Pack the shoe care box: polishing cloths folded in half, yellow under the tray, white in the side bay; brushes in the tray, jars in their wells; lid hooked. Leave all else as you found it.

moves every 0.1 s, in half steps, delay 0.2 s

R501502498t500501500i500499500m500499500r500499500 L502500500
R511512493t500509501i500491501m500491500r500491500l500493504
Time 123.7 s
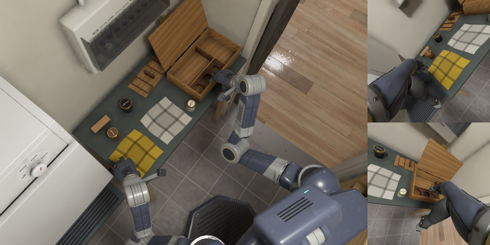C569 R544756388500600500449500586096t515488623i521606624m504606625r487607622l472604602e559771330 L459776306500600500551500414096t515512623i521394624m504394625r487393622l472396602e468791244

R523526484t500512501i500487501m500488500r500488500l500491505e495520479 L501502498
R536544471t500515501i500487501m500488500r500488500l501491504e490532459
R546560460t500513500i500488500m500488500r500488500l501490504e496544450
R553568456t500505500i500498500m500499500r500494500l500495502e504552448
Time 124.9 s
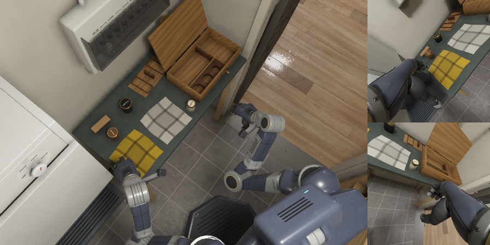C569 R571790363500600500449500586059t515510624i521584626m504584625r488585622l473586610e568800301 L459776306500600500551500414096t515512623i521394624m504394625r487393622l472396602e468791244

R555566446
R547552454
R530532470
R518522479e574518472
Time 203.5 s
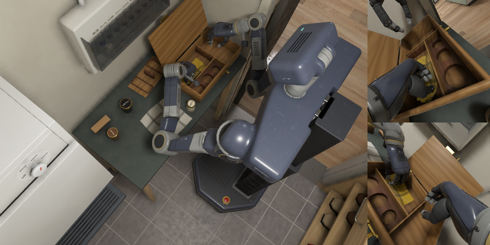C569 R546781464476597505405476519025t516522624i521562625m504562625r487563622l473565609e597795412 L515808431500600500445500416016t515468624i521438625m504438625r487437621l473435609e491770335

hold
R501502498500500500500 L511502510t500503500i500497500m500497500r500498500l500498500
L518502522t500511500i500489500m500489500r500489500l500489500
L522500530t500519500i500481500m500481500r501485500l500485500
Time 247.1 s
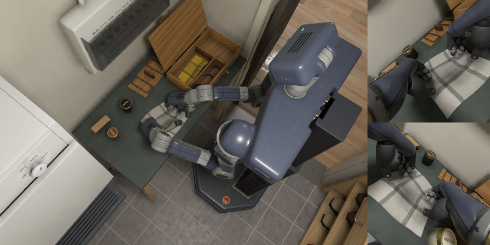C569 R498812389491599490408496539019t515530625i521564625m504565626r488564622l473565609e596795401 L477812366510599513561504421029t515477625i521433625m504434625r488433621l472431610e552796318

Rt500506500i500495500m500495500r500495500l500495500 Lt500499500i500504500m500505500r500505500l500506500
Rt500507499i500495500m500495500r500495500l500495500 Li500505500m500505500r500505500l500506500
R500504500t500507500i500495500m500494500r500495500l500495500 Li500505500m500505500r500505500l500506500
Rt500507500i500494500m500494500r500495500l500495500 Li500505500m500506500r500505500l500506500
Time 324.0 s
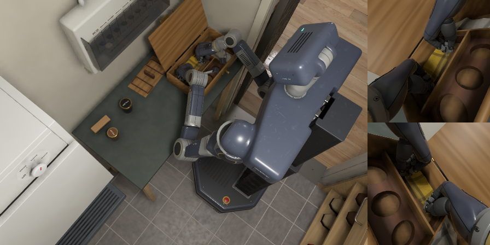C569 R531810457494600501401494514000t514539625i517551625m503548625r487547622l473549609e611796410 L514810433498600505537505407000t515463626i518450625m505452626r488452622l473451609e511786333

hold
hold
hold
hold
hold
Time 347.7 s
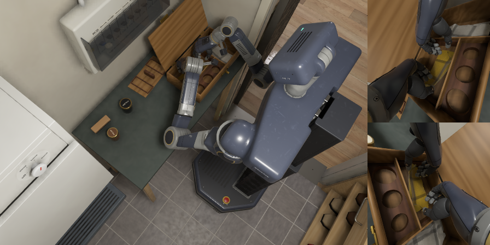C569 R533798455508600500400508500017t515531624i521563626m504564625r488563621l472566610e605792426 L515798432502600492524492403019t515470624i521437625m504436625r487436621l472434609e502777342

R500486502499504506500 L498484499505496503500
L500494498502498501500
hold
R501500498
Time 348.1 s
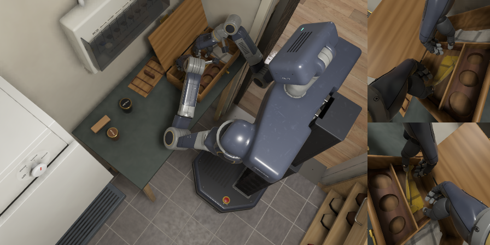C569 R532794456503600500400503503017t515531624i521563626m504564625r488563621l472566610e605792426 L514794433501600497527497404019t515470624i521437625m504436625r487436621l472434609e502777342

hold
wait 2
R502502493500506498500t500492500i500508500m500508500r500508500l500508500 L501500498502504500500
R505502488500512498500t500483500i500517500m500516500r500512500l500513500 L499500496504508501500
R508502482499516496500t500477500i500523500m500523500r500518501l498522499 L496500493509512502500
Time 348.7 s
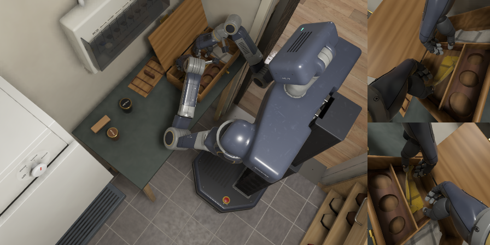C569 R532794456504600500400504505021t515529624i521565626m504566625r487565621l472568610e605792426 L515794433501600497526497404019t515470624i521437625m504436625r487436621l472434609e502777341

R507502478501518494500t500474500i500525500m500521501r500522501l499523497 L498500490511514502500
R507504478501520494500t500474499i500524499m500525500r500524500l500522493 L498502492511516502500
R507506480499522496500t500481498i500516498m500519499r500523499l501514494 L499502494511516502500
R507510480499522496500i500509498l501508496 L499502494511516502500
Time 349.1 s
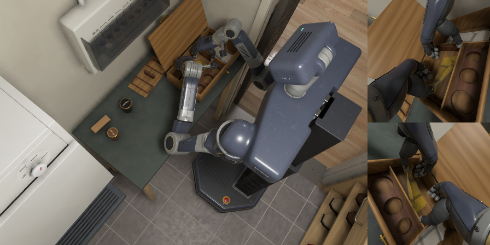C569 R534795452507600499402507518083t515497625i521597626m504595626r487592623l471597606e605793423 L514794432500600504516504401019t515470624i521437625m504436625r487436621l472434609e503780336

R506510480499522494500 L499500494509514502500e499506478
R505518478499522494500
R506526480499520494500 L502500500502502501500
R504532483499520494500
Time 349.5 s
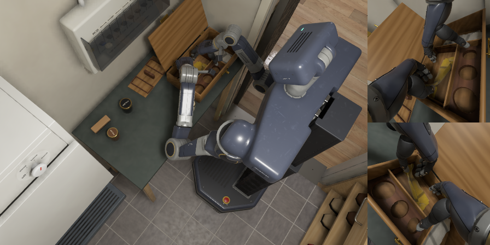C569 R535796448510599496406511533096t515488623i521606624m504606625r487607622l472603603e606794420 L513794431499600510507510401019t515470624i521437625m504436625r487436621l472434609e503781332

R503536487497520495500
R502538491497512497500 L501502498
R501534496500504498500
R501526498
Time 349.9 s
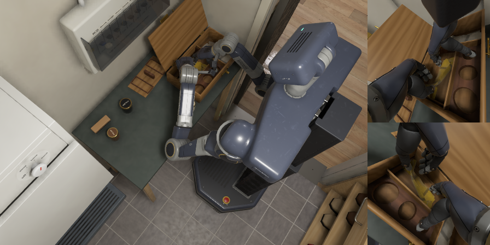C569 R535803445513599493412515546096t515488623i521606624m504606625r487607622l472603603e608796415 L513794431499599511507511401019t515470624i521437625m504436625r487436621l472434609e503781332

R502520500
hold
R502504500
hold
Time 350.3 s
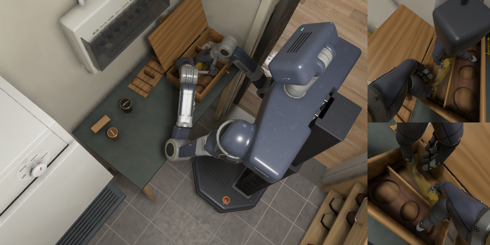C569 R535808445514599493413515546096t515488623i521606624m504606625r487607622l472603603e610796411 L513794431499599511507511401019t515470624i521437625m504436625r487436621l472434609e503781332

Rm500501501
R502504500
R502506501 L499502502
R501508504 L498502507
R499508506 L498500509
R498508509m499502500 L497500511502500500500
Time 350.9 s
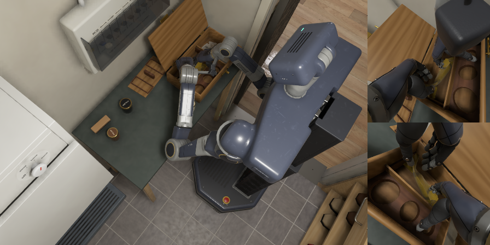C569 R535808445513599493413515546096t515487623i521606624m505605626r487607622l472603603e610796410 L513794432499599510507510401019t515470624i521437625m504436625r487436621l472434609e503781332

R497508513m499503500 L495502514
R497508513 L497504511502500500500
R495508515 L496504509
R495506515 L496504509502500501500
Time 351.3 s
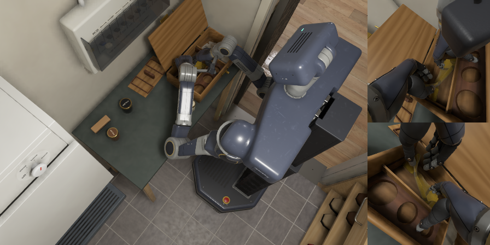C569 R534808447513599493412514546096t515487623i521606624m505605626r487607622l472603603e609796411 L512794434499599511507511401019t515470624i521437625m504436625r487436621l472434609e502780333

R495506515m498504499 L496502509504500501500
R495508515 L498502507
R497508513m499503500 L499502504
R498506509 L499502504
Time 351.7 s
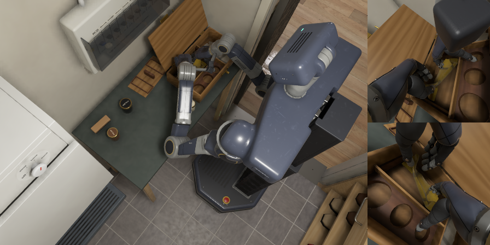C569 R533808450513599493412514546096t515488623i521606624m504607625r487607622l472603603e608795415 L511794436499599513507513401019t515470624i521437625m504436625r487436621l472434609e503780334

R499506506
Rm499501500
hold
hold
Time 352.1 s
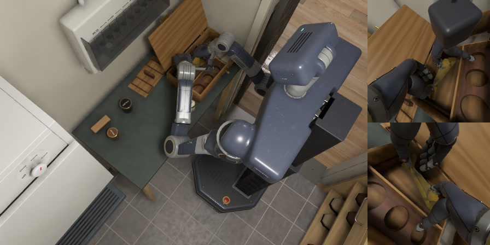C569 R532808452513599493412514546096t515488623i521606624m504607625r487607622l472603603e607795416 L511794437499599513507513401019t515470624i521437625m504436625r487436621l472434609e502780335

hold
Rm500501501 L500496502502502500500
L499490506506504501500
Rm500500501 L495484512508504500500
L493480514508506500500
L492478516511506502500
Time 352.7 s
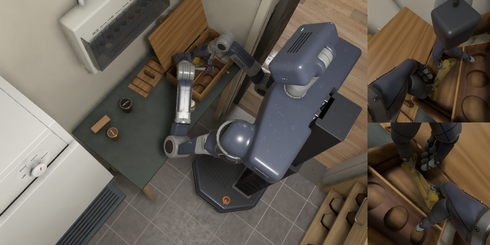C569 R532808452513599494412514546096t515488623i521606624m504607625r487607622l472603603e607795416 L511793438499599516505516401018t515470624i521437625m504436625r487436621l472434609e502780335

L494480516513506501500
L491482514512506499500
L491484514512504499500
L493488512510502500500
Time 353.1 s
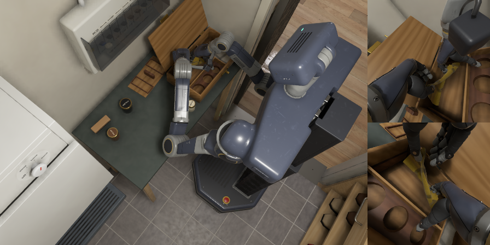C569 R532808452513599494412514546096t515488623i521606624m504607626r487607622l472603603e607795416 L509788442500597524500524403018t515470624i521437625m504436625r487436621l472434609e501779335

L496494507508502500500
Rm499500500 L497498503
hold
hold
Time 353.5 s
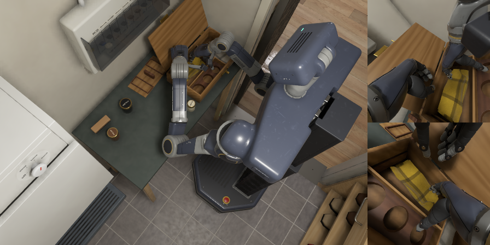C569 R532808452513599494412514546096t515488623i521606624m504607626r487607622l472603603e607795416 L507785445501595531499531405018t515470624i521437625m504436625r487436621l472434609e501779335

hold
R505494497 L507508494496510501500t500509500i500490500m500491500r500491500l500491500
R507480496 L509516487490520502500t500513500i500487500m500487500r500489500l500488500
R507470494500502498500m500499500 L509520486488524503500r500489500l500489500
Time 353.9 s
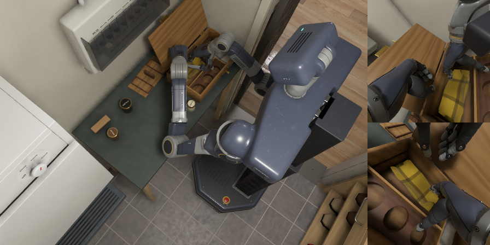C569 R532808452513599493412514546096t515488623i521606624m504607625r487607622l472603603e607795416 L507785445501595531498531405019t515470624i521437625m504436625r487436622l472434610e501779335

R509470494500502498500 L508520484488524501500
R508470492500502498500m501500500 L508518484488522501500e480480503
R508474492497502497500 L509518486488520501500
R507484494 L506512490492514502500
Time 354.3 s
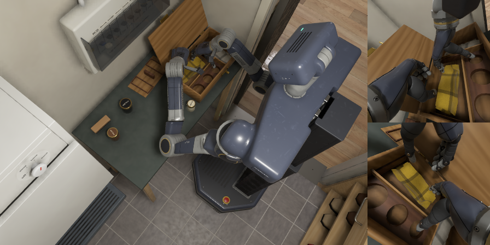C569 R534801451514599493413516547096t515488623i521606624m504606625r487607622l472603603e605794419 L509790441504598520479521405044t515483624i521424625m504424625r487423622l473421610e497775335

hold
R501500498
hold
Rt502506502
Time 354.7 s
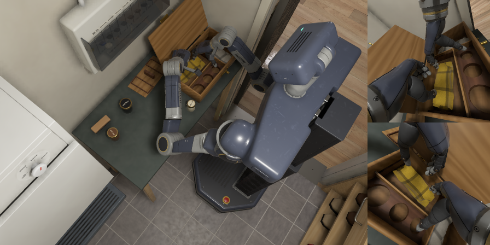C569 R535799450515598491414518548096t515488623i521606624m504607625r487607622l472603603e604794421 L510791440505598517472517405044t515483624i521424625m504423625r487423622l473421610e495774335

Rt502508502
Rt503519504
Rt502522503
Rt502521502
Rt502521500
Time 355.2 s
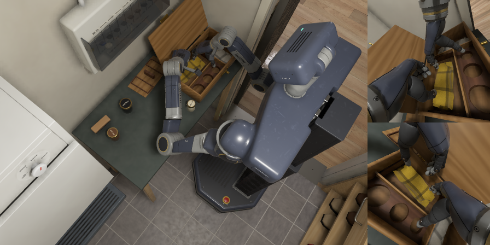C569 R535799450515598491414518548093t517498626i521606624m504607625r487607622l472603603e604794421 L510791440505598517473517405044t515483624i521424625m504423625r487423622l473421610e495774335

Rt502520499
Rt502518498
Rt502513498
Rt501507498
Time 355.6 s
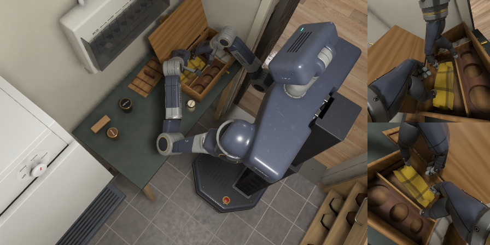C569 R535799450515598491414518548063t520528627i521606624m504607625r487607622l472603603e604794421 L510791440505598517473517405044t515483624i521424625m504423625r487423622l473421610e495774335

Rt500504499
Rt500502499
Rt500502499
R503500497
R511498493 L503506495496506501500
R520494489500502498500 L506512490492512502500
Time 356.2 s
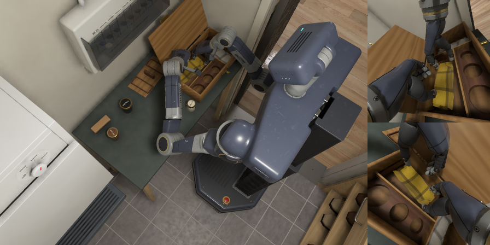C569 R535799450515598491414518548051t521540624i521606624m504607625r487607622l472603603e604794421 L510791440505598517473517405044t515483624i521424625m504423625r487423622l473421610e495774335

R529494485497502495500 L509520487489518505500
R533498484496502493500 L511526485485522506500
R531502484497502495500 L511532485483522508500
R525508486497502495500 L511536487483520508500
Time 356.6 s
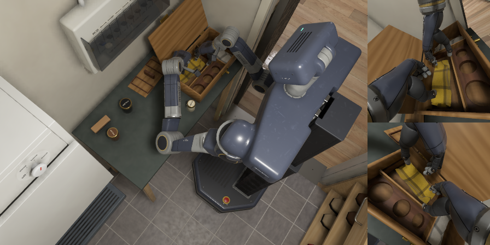C569 R538798448517598490415520548051t521540624i521606624m504607625r487607622l472603603e605794420 L511794438504599511465512407044t515483624i521424625m504423625r487423622l473421610e494772337

R520516487497500495500 L510542491485518508500
R514522490497500495500 L507540494485516508500
R507522494499500496500 L505532495489512507500
R503520497 L503522497493506504500
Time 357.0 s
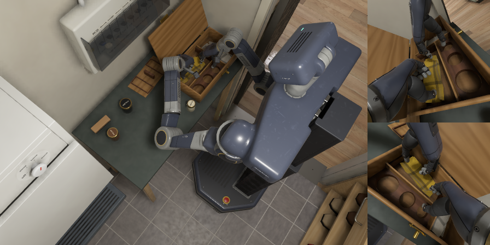C569 R544799445521597488416524549051t521540624i521606624m504607625r487607622l472603603e607795416 L512801435499600499450499413044t515483624i521424625m504423625r487423622l473421610e494770340

R501514498 L501514498497502503500
hold
hold
R502500500
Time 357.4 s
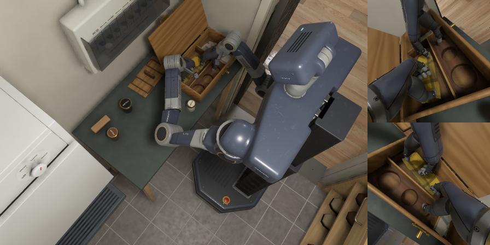C569 R545803444523597487416526548051t521540624i521606624m504607625r487607622l472603603e609796413 L513807434495600493446491417044t515483624i521424625m504423625r487423622l473421610e494769343

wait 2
R501508498 L503506497
R501516498 L503514497
R501520498 L502516500
R504518499 L502514500
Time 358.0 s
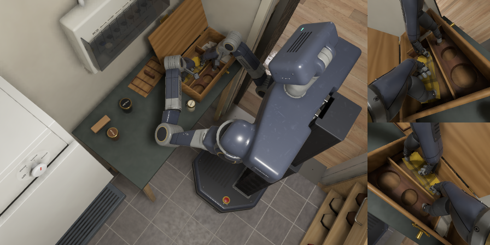C569 R545804444523597487416526548051t521540624i521606624m504607625r487607622l472603603e609796413 L513807434495600493446491417044t515483624i521424625m504423625r487423622l473421610e494769343

R505512497 L505508497
R507504494 L509504496
R510504491 L511502495
R510504491 L513502495
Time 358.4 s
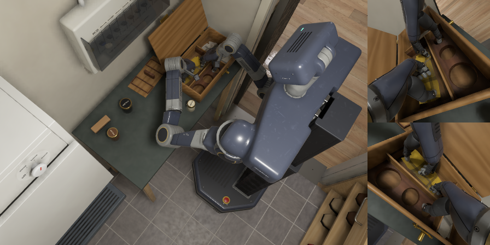C569 R545807444522597487416525549051t521540624i521606624m504607625r487607622l472603603e611796410 L514810434495600493446491416044t515483624i521424625m504423625r487423622l473421610e495770342

R510502491 L513502495
R510502491 L511502495
hold
hold
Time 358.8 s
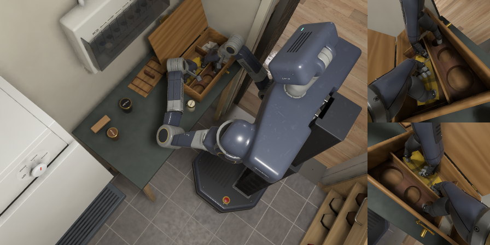C569 R547807443522597487416525548052t521540624i521606624m504608625r487607622l472603603e612796407 L516810433495600493446491416044t515483624i521424625m504423625r487423622l473421610e495771342

L501500498
hold
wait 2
R500494500 L500492500
R500482500 L500482500
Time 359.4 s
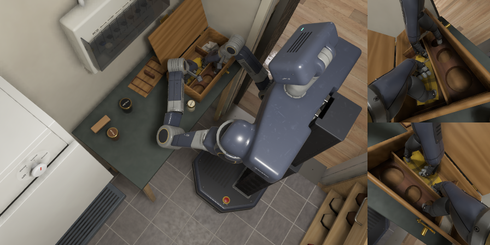C569 R547807442522597487416526548051t521540624i521606624m504607625r487607622l472603603e612796407 L516810433495600493446491416044t515483624i521424625m504423625r487423622l473421610e495771342

R498470500501500504500 L500472500501500498500e488488501
R499462502504498507500 L500466498505500497500e487488497
R499458502506496509500 L497462497507500496500
R501458504507496511500 L497462495509500494500
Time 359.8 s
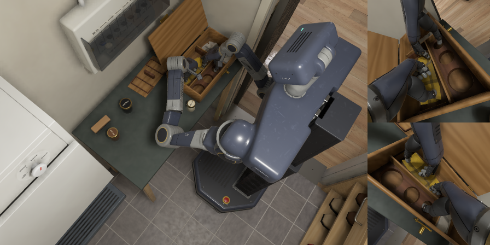C569 R547801443520597489416523548051t521540624i521606624m504607625r487607622l472603603e610796411 L516804433497600495446494416044t515483624i521424625m504423625r487423622l473421610e493769342

R501462506505498513500 L497464495509500494500
R502466510505498511500 L497468495507500494500
R502474508504498509500 L497474495505500497500
R501482506503498505500 L497482495505500497500
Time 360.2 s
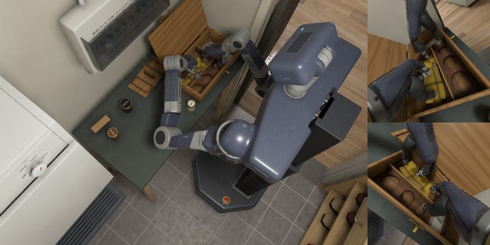C569 R546792445512599493413514547051t521540624i521606624m504607625r487607622l472603603e608796414 L515796433501600501445501416044t515483624i521424625m504423625r487423622l473421610e492769340

L499492496
R502498500
hold
hold
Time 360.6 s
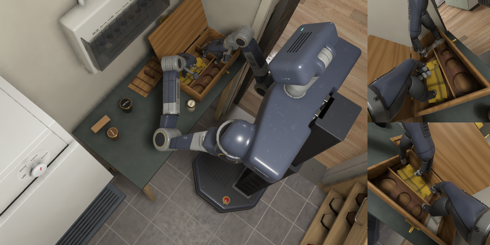C569 R546789446510599495412511547051t521540624i521606624m504607625r487607622l472603603e607795416 L515793432502600503446504416044t515483624i521424625m504423625r487423622l473421610e492769339

L491490488502500501500t500497500i500501500r500502500l500502500
L476480479506500501500t501490499i500504500m500502500
L461476468508500500500t500496500i500501500m500501500
L449480461510500500500t501491499i500505500m500503500
L439488459508500500500t500504500i500499500m500501500
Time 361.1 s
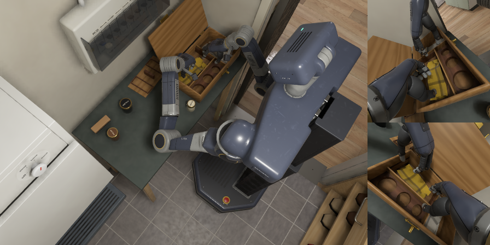C569 R546789446510599495412511547051t521540624i521606624m504607625r487607622l472603603e607795416 L511790430502600506446506416037t515477624i521426625m504424625r487425622l473422610e491770334

L433496463506500501500e495500460
Re507500502 L433504469506500501500t499506501e494498466
L432508475506500501500
L431510488504498501500
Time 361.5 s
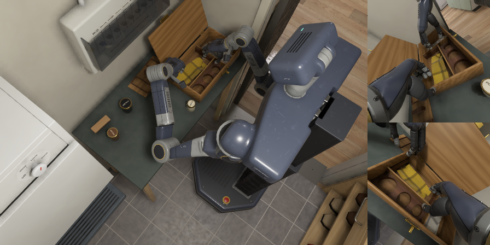C569 R546789446510599495412511547051t521540624i521606624m504607625r487607622l472603603e608795416 L497788422502599512446511417038t515479624i521426625m504426625r487425622l473423610e491771326

L428512501503498503500
L431520514
L437528521501500504500
L443532528499500506500
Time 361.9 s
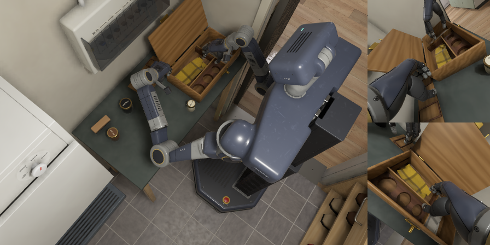C569 R546789446510599495412511547051t521540624i521606624m504607625r487607622l472603603e608795416 L483790420501599515446513417040t515481625i521426625m504426625r487425622l473423610e489769325

L447534535
L461530544495500505500
L479528548493500504500
L492522543495500503500
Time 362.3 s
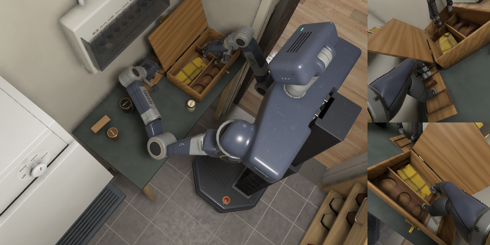C569 R546789446510599495412511547051t521540624i521606624m504607625r487607622l472603603e608795416 L470796427499599515446512417040t515481625i521426625m504426625r487425622l473423610e487765332

L497516530
L499508515
L501502504
hold
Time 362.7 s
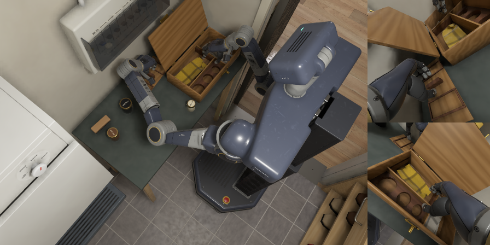C569 R546789446510599495412511547051t521540624i521606624m504607625r487607622l472603603e608795416 L467801436497599511445507417040t515481625i521426625m504426625r487425622l473423610e487760343

hold
L502508501496500501500t500498500i500502500m500502500r500502500l500502500
L503516503494500501500t500494499m500501500
L503522505494500501500t500498500m500501500
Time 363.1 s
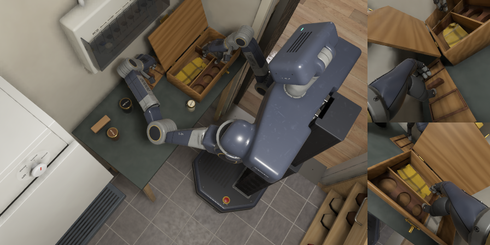C569 R546789446510599495412511547051t521540624i521606624m504607625r487607622l472603603e608795416 L467801436497599511445508417040t515481625i521426625m504426625r487425622l473423610e487759343

L503528505494500501500t500495499i500502500m500501500
L505528505t500502500i500500501e501494512
L505526503496500501500e501498506
L502520500e503502505
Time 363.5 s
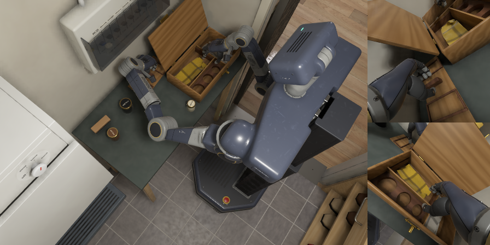C569 R546789446510599495412511547051t521540624i521606624m504607625r487607622l472603603e608795416 L467807437496600506445503416033t515476624i521428625m504428625r487427622l473424610e488758347

L502514500i500500499e503504503
L500508500e502502500
Le502500500
hold
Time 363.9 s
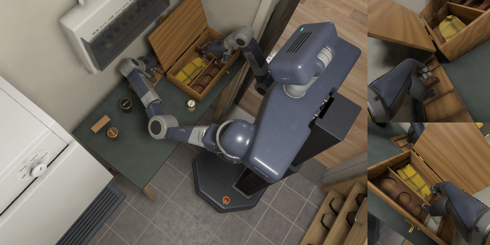C569 R546789446510599495412511547051t521540624i521606624m504607625r487607622l472603603e608796417 L467810438496600505445502416036t515479624i521428625m504428625r487427622l473424610e488759348

hold
Lt500497500i500503500m500504500r500504500l500502500
Lt500496500r500505500l500503500
Lt500496500i500504500m500504500r500505500l500504500
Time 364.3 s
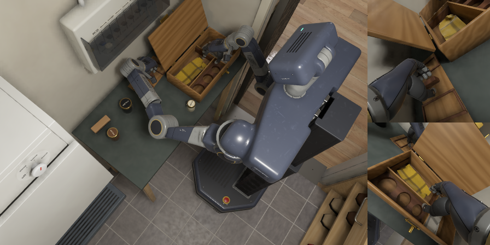C569 R546789446510599495412511547051t521540624i521606624m504607625r487607622l472603603e608795417 L467810438495600505445502416036t515479624i521428625m504428625r487427622l473424610e488759348

Lt500497500i500503500m500504500r500505500l500504500
Lt500497500i500504500m500504500r500505500l500504500
Lt500497500m500504500r500505500l500505500
Lt500497500i500504500m500504500r500505500l500505500
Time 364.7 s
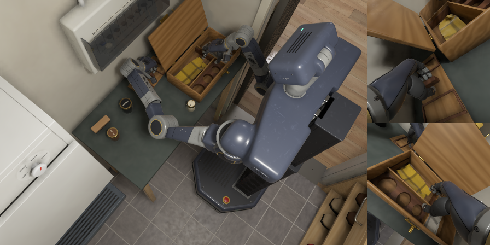C569 R546789446510599495412511547051t521540624i521606624m504607625r487607622l472603603e608795417 L467811438495600505445502416027t515474624i521432625m504433625r487433622l473429610e488759348

Lt500497500i500503500m500504500r500505500l500506500
Lt500496500i500504500m500504500r500505500l500506500
Lt500496500i500504500m500504500r500505500l500506500
Lt500496500i500504500m500505500r500505500l500506500
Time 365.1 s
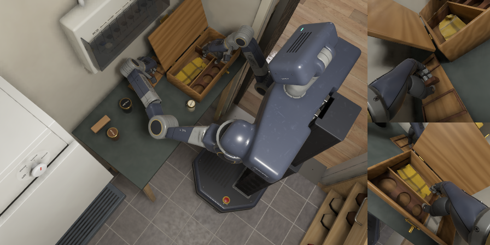C569 R546789446510599495412511547051t521540624i521606624m504607625r487607622l472603603e608795417 L467810438495600505445502416019t515471624i521436625m504438625r487440622l473435610e488759348

Lt500501500i500504500m500505500r500501500l500506499
Li500504500m501500500r500500499l500506499
Li500504501m500499500
Li500504500l500502500
